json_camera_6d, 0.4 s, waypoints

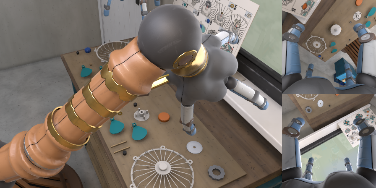R 155 -21 609, 42 18 89, 42 -91 -1, 195, tips 0 -110 179, 109 0 179, 0 110 179, -109 0 179. L -33 -345 1107, 0 76 65, 43 59 -68, 195, tips 0 110 179, 110 0 179, 0 -110 179, -110 0 179. Base. Camera 819, 0 -76 -65
{"right": {"position": [0.155, -0.021, 0.609], "rotation": [-0.807, -0.374, 0.456, 0.417, -0.909, -0.008], "gripper": 0.195, "thumb": [0.000, -0.110, 0.179], "index": [0.109, 0.000, 0.179], "middle": [0.000, 0.110, 0.179], "ring": [-0.109, 0.000, 0.179]}, "left": {"position": [-0.033, -0.345, 1.107], "rotation": [0.903, -0.278, 0.328, 0.430, 0.593, -0.681], "gripper": 0.195, "thumb": [0.000, 0.110, 0.179], "index": [0.110, 0.000, 0.179], "middle": [0.000, -0.110, 0.179], "ring": [-0.110, 0.000, 0.179]}, "base": [0.000, 0.000, 0.000]}

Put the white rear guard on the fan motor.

{"right": {"position": [0.118, -0.021, 0.741], "rotation": [-0.907, -0.285, 0.311, 0.395, -0.833, 0.387], "gripper": 0.195, "thumb": [0.000, -0.110, 0.179], "index": [0.109, 0.000, 0.179], "middle": [0.000, 0.109, 0.179], "ring": [-0.109, 0.000, 0.179]}, "left": {"position": [-0.034, -0.345, 1.107], "rotation": [0.903, -0.279, 0.327, 0.430, 0.592, -0.682], "gripper": 0.195, "thumb": [0.000, 0.110, 0.179], "index": [0.110, 0.000, 0.179], "middle": [0.000, -0.110, 0.179], "ring": [-0.110, 0.000, 0.179]}, "base": [0.000, 0.000, 0.000]}
